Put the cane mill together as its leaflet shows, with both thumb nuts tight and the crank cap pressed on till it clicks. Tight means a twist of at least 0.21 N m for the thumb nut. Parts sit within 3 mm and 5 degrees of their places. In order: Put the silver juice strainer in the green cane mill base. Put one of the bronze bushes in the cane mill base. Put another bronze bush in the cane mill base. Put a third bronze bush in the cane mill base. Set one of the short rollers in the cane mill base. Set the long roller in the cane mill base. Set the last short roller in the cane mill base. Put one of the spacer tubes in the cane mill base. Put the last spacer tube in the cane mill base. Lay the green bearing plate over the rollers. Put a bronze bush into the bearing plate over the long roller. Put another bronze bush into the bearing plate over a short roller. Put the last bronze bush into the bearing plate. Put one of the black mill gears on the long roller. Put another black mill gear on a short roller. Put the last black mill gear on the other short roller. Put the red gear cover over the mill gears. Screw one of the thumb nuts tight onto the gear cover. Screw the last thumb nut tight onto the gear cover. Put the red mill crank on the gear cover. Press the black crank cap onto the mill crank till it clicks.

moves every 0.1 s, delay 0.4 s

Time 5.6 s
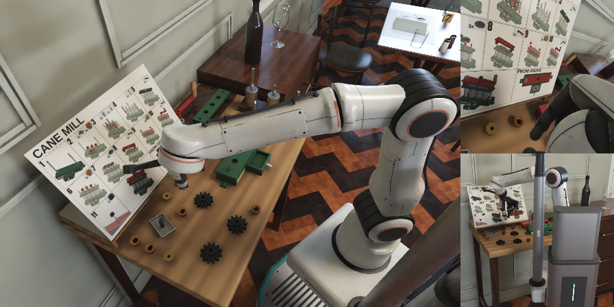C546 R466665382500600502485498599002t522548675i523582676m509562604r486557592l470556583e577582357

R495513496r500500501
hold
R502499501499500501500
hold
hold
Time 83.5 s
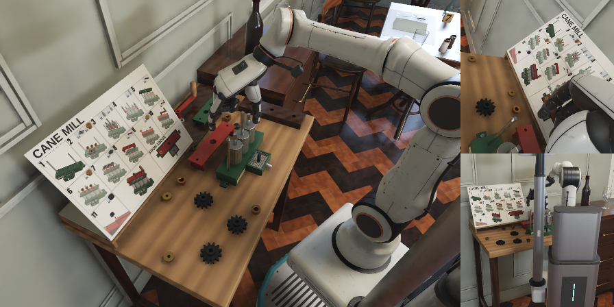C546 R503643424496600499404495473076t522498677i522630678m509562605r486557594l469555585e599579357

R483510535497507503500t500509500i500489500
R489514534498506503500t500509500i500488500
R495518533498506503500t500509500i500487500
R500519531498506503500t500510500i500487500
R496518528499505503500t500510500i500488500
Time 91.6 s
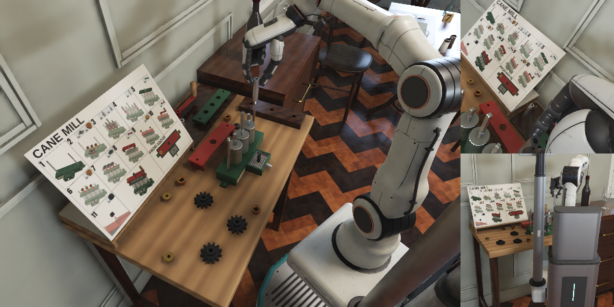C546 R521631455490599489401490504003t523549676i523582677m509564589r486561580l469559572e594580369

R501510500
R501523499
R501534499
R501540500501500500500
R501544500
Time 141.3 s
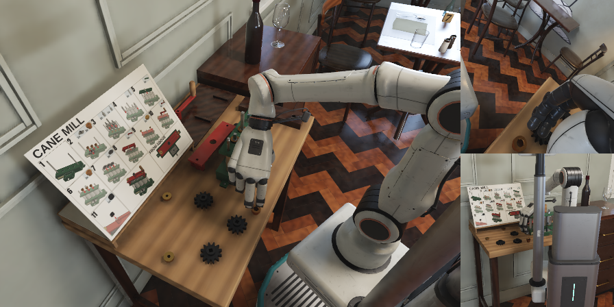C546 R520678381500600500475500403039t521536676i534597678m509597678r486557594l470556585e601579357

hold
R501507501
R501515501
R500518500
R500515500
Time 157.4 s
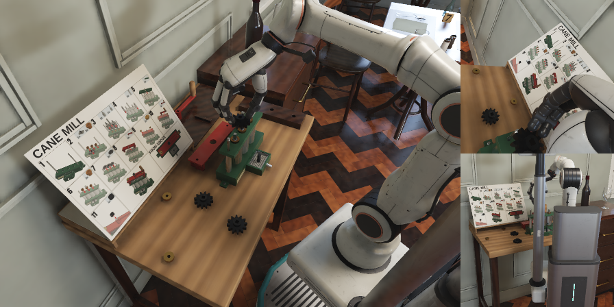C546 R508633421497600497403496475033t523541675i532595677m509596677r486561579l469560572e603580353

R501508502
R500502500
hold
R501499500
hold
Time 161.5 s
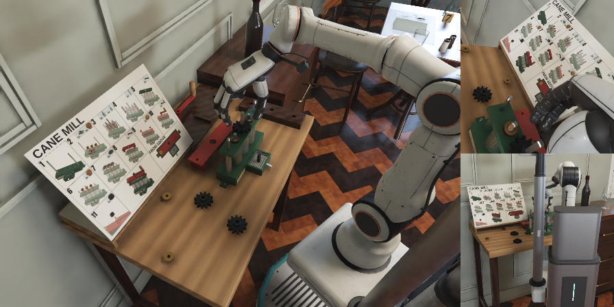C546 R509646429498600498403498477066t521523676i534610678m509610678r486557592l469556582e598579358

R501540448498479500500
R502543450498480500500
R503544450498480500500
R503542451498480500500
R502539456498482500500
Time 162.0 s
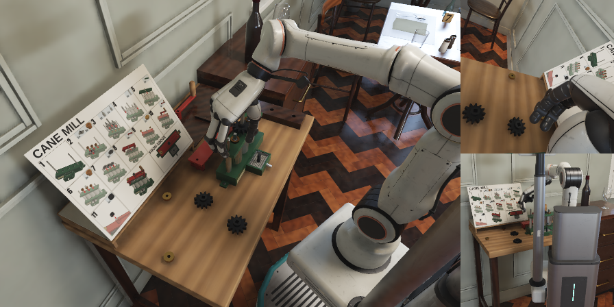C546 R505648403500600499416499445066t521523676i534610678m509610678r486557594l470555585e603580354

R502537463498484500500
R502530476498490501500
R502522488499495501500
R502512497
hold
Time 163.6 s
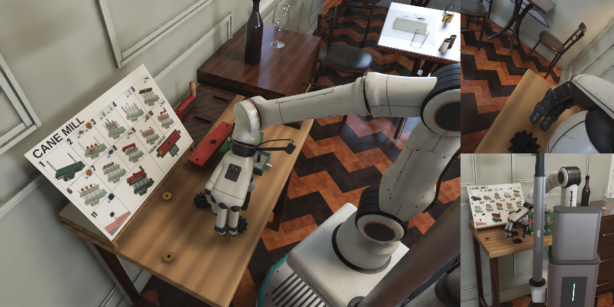C546 R505687367502600497454498411066t521523676i534610678m509610678r486557594l470555585e597579359

Rt500503500i500497500m500498500
R501500501501500500500t500505500i500495500m500495500
hold
R501499500t500504500i500495500m500496500
Rt500503500i500495500m500496500
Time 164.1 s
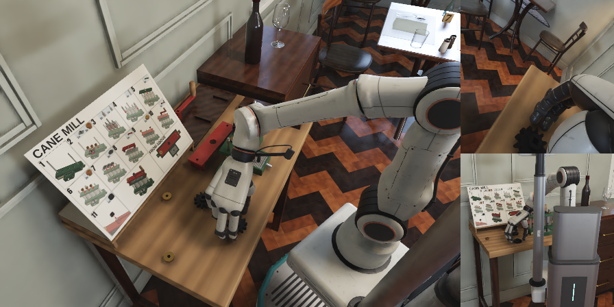C546 R505691367502600497454498411066t521523676i534610678m509610678r486557594l470555585e595579360

Rt500503500i500495500m500496500
Rt500503500i500495500m500495500
Rt500504500i499498500m500498500r500500499l500500499
Rt501516497i499493498m500494498r500500496l500501497
Rt502527494i498488497m500489496l501501496
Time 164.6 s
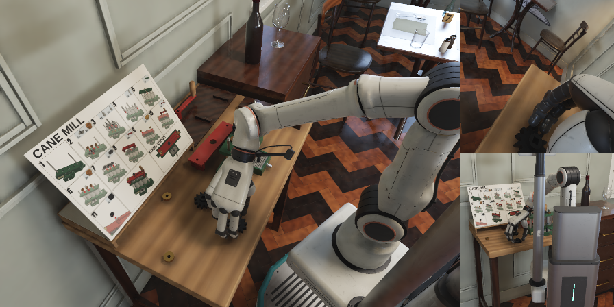C546 R505691367502600498454499411054t522528676i534604678m509604678r486557594l470555585e596579360

Rt502530493i499487497m500487496r500500496l501501496
R501499500t502530492i499486497m499486495r500500496l501501496
R501498500i499486497m499485495r500500496
Rt502526494i499488498m499486496r500501496l501501497
R501502500t502516496i499493499m500491498r500501496l500501497
R501501500t502518496r500501496l500501497
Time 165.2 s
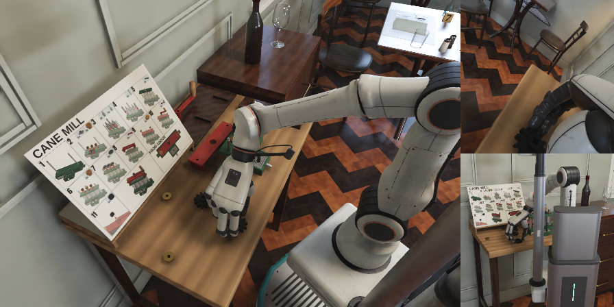C546 R505691367502600498454499411048t522531676i533600677m509602678r486557590l470556581e596579360

hold
R501500500t502520495i499492498m500490497r499501497l500501497
R501498500
R501496500t502520494r499501497l500501498
R501493500
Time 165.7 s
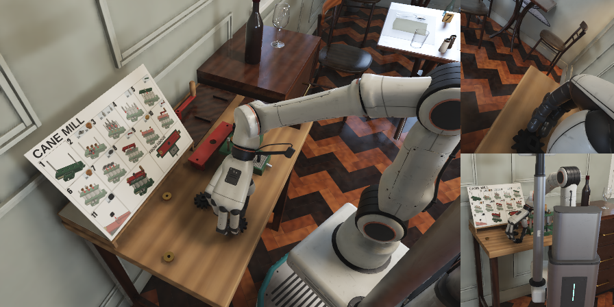C546 R505689367502600498454499411033t521540675i533593677m509597677r486558584l470558576e596579359

R501490500r500502498
R501488500
R500488501
R500492501
hold
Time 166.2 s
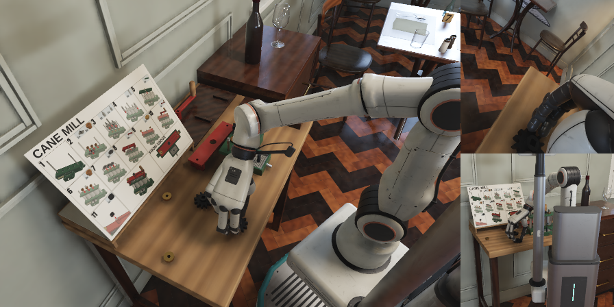C546 R505688367502600498454499411033t522541675i533594677m509597677r486559580l469559573e597579359

R501499500
hold
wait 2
R501497501
R501490504500502500500
R502481509500504501500
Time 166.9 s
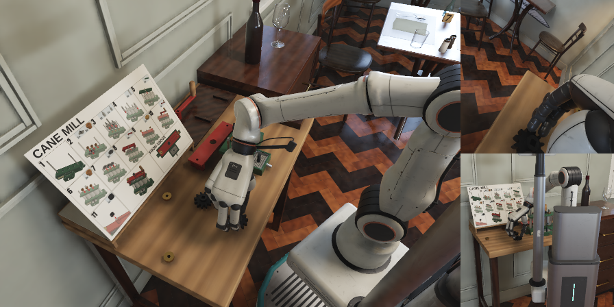C546 R505684367502600498454499411033t522541675i533594677m509597677r486561579l469559572e599579358

R504473517500508501500
R506468526500513500500
R507463536500518499500
R508459543500521499500
R508458546500523499500
R508458546501524500500
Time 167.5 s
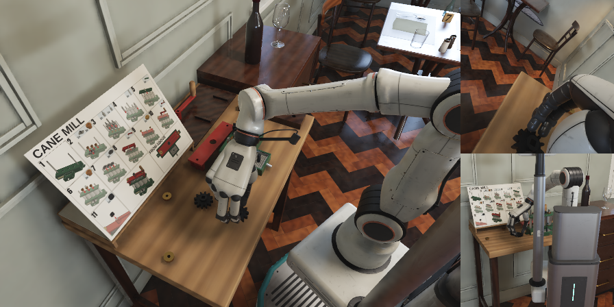C546 R506677371501600498448498414033t522541675i533594677m509597677r486561579l469559572e602580356

R508457547501524499500
R507457547501524499500
R507459550501525499500
R507463551501524499500
R507471551502523499500
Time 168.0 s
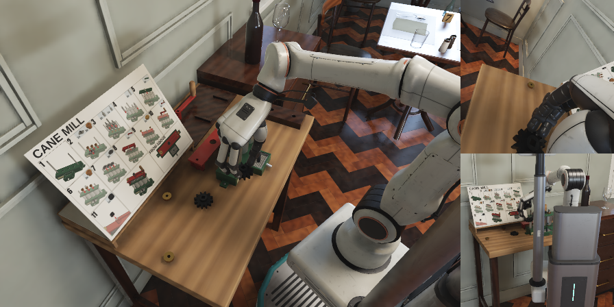C546 R510655393499600496419497441033t522541675i533594677m509597677r486561579l469559572e608580349

R507480550502522500500
R506491546502520500500
R505501542501518500500
R503511535501516500500
R502518529502514500500
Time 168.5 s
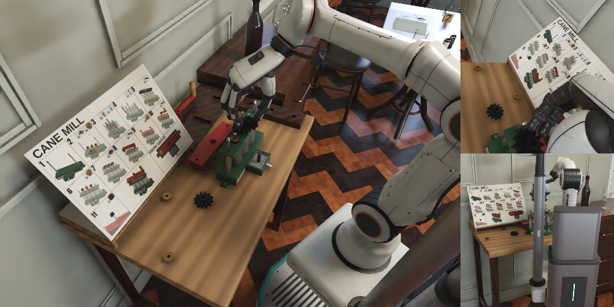C546 R514635420498600496402498482033t522541675i533594677m509597677r486561579l469559572e605580349

R500522521502511500500
R500523513502507500500
R501521506
R501515501501501500500
R500507500
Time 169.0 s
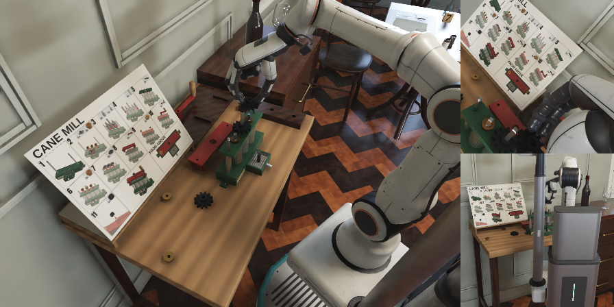C546 R516636439497600496401498513033t522541675i533594677m509597677r486561579l469559572e601580353

R500502500
hold
hold
R501502499
R502506499
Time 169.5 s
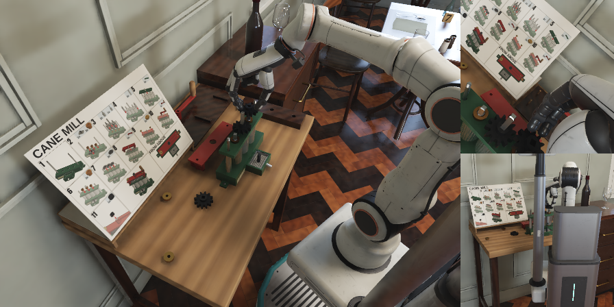C546 R516646445497600498402498521033t522541675i533594677m509597677r486561579l469559572e600580354

R501507499
R501506500
R501503500
hold
hold
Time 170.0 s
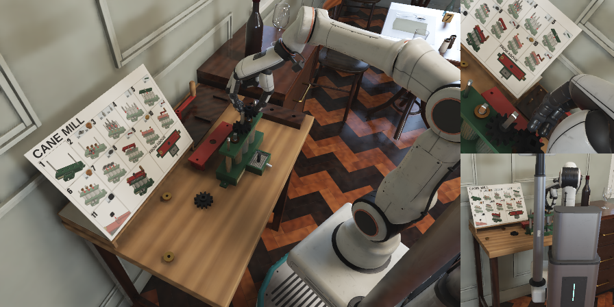C546 R516648444497600498402498521033t522541675i533594677m509597677r486561579l469559572e601580354

R501501500501497500500
R501504500501496500500
R500508500500497500500
R500509500
R501506500
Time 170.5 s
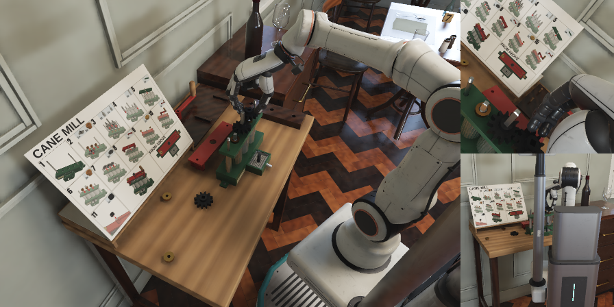C546 R516650444497600498402498521033t522541675i533594677m509597677r486561579l469559572e601580354

hold
hold
hold
Rt502516495i500494498m499492497r500500501
R501498500t501503499i500503500m500500499r500499502l501498505
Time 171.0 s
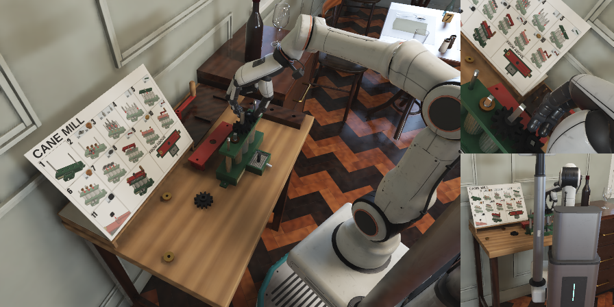C546 R516653444497600498401498517033t522541675i533594677m509597677r486561579l469559572e600579355

Rt500487501i501512501m500510501r500498507l502497510
R500497500t499482502i501515501m500513501r500497512l501498507
R500497500t499481502i501513501l500499503
R500497499t499491500i500506500r500499507l500500502
R501492499t500497500
R499487497l500500502
R494488488l500500502
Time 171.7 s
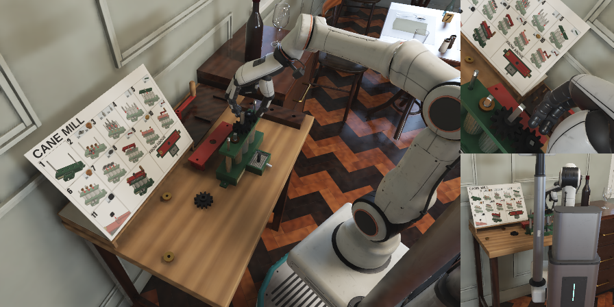C546 R516653444497600499401497517052t522532676i534604678m509605678r486558587l470556581e600579355

R489494477
R482500464l501499502
R476503454
R473505450499501500500
R472506449
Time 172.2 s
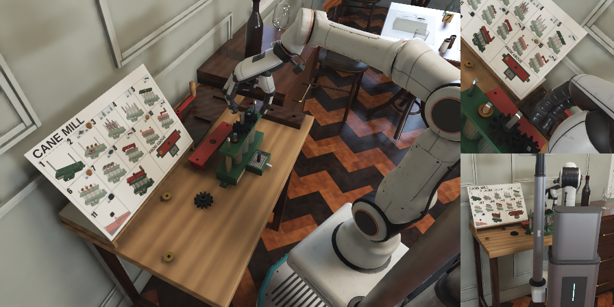C546 R515648442497600498402497517066t521522677i534610678m509610678r486557594l469556583e601580354

R471509449
R471512451
R472521456
R473530461
R475540466499498502500
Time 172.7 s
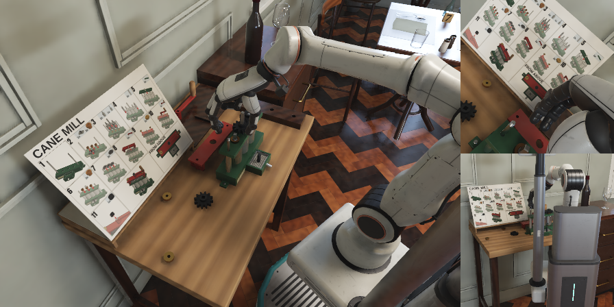C546 R502650419498600498402499518066t521522677i534610678m509610678r486557594l470555585e609581347

R478544471
R484543478499499502500
R489538484499499502500
R494530491
R498521497
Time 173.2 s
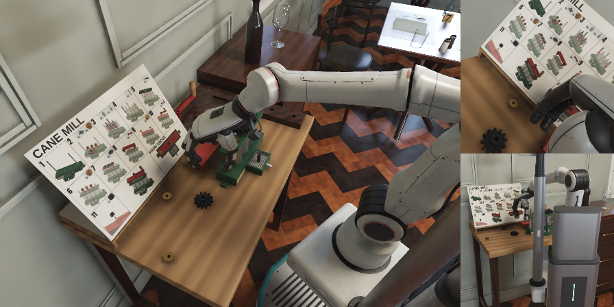C546 R486664396498600498401499517066t522522677i534610678m509610678r486557594l470555585e611581352

R500511500
hold
hold
R501499500500500500500
hold
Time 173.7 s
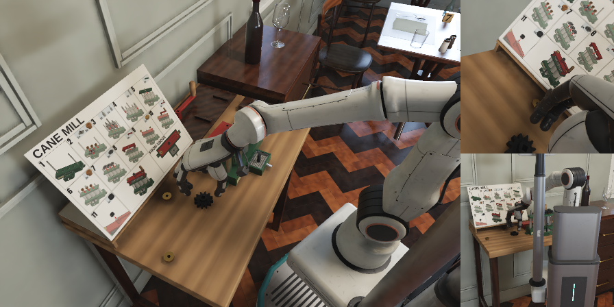C546 R480682388497600497401498515066t522522677i534610678m509610678r486557594l470555585e604580356

hold
R501507501
R501515501
R501518500
R501515500
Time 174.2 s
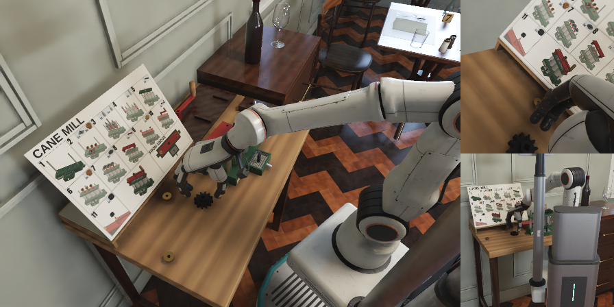C546 R480683388497600497401497516066t522522677i534610678m509610678r486557594l470555585e604580356

R501508500
hold
hold
Rt500503500i500497500m500497500
Rt500505500i500495500m500495500
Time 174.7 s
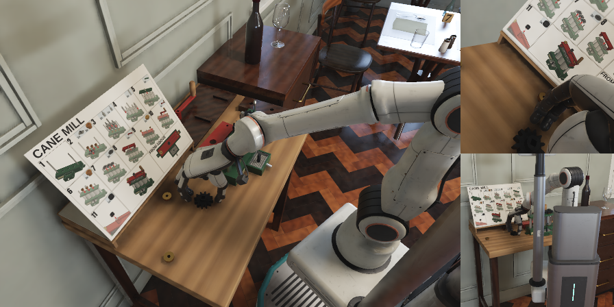C546 R480690388497600497401498515066t522522677i534610678m509610678r486557594l470555585e601579358

Rt500505500i500495500m500495500
Rt500505500i500495500m500495500
Rt500505500i500495500m500495500
Ri500495500m500495500
Rt500499500i500495500m500495500
R501500500t500505499i500498500m500498499
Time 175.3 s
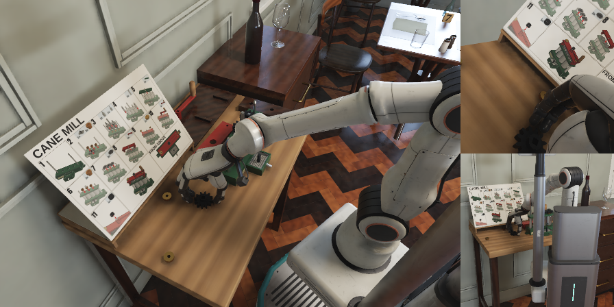C546 R480690388497600497401497516058t522526677i534606678m509606678r486557594l470555585e600579358

Rt501518496i499493498m500493497r500500497l500501497
Rt502530493i499489497m500489496r500500496l501500496
R501499500t502532492i499487497m500486496r500500496l501501496
Ri499486497r500500496l501501496
R500498500m499485496r500500496
Rt503529493m499484495r500500496l500501497
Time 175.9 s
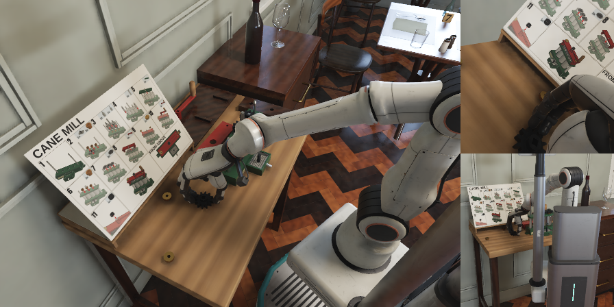C546 R480690388497600497401497516051t521529677i534600678m509601678r486557593l470556584e600579358

R501500500500499500500t503526494i499492498m499487495r500501496l500501497
R501502500t502517496i499494499m499492497r500501496l500501497
R501501500t502518495i499493498m499491497r499501496l500501497
Rt502519495r499501497l500501497
R501499500m500490497r499501497
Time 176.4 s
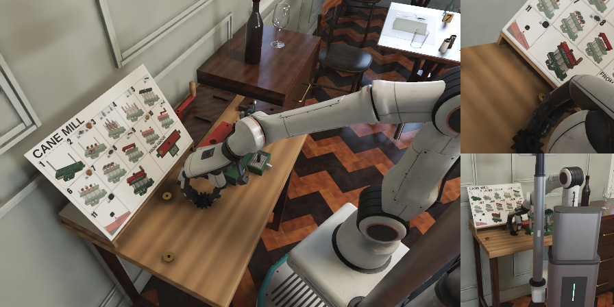C546 R480689388497600497401497516033t521540675i533593677m509596677r486557587l470557578e601579357

R501496500
R501493500t502519494m500490496r500502498l500501499
R500489500
R500488501
R501487501
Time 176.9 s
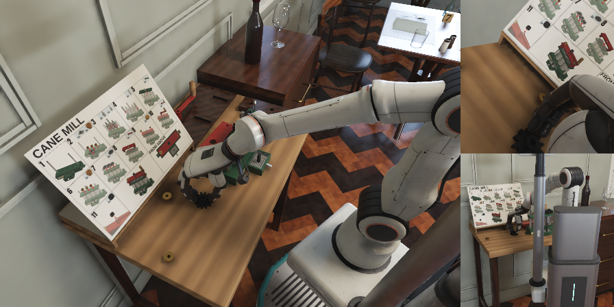C546 R480689388497600497401497515033t522541675i533594677m509597677r486558581l469559573e601579357

R501492501
R501496500
hold
hold
hold
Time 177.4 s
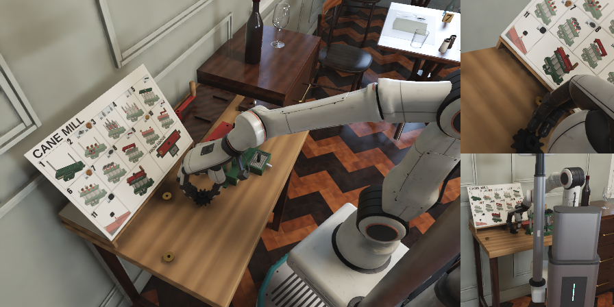C546 R480684388497600497401497515033t522541675i533594677m509597677r486560580l469560572e603580356

R501497500
R501487502
R503474505
R506459510500501500500
R510450516500502500500
R512446520
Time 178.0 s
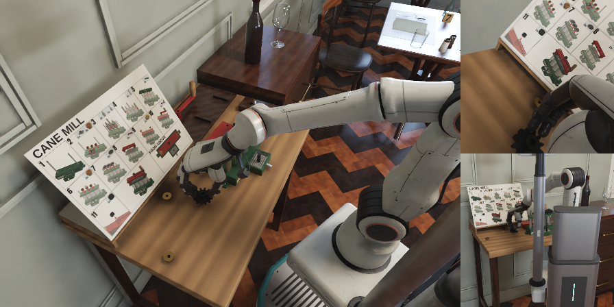C546 R480683388497600497401497515033t522541675i533594677m509597677r486560580l469560572e604580356

R513446522500501499500
R513447523500501499500
R514451523500502499500
R517460524
R520474526
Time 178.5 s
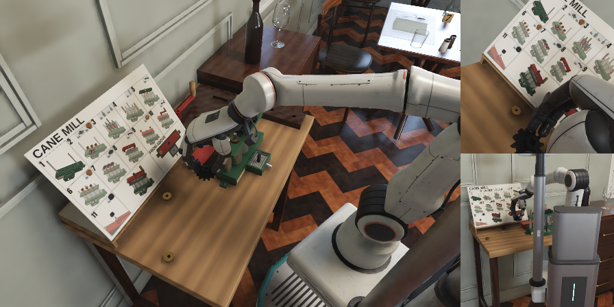C546 R484659396496600497401496517033t522541675i533595677m509597677r486560580l469560572e611581352

R525489531500501499500
R530501535
R528509532501501499500
R522512525
R513514514
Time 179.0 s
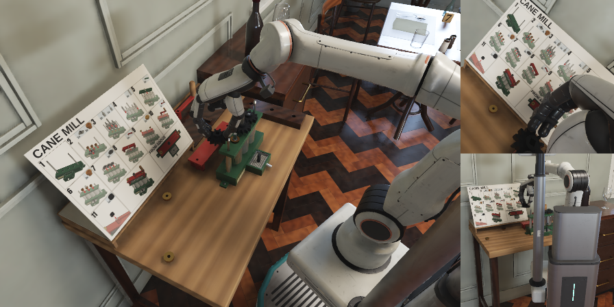C546 R494639408496600498402496519033t522541675i533595677m509597677r486560580l469560572e612581348

R505514506
R502509502
hold
hold
hold
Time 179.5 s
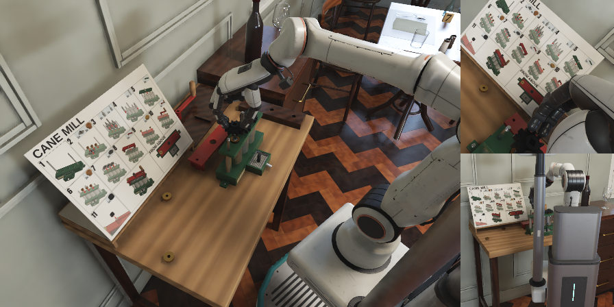C546 R505645421496600498402497520033t522541675i533595677m509597677r486560580l469560572e610581346

R500502500
R500505500
R500507500
R501506500
R501503500
hold
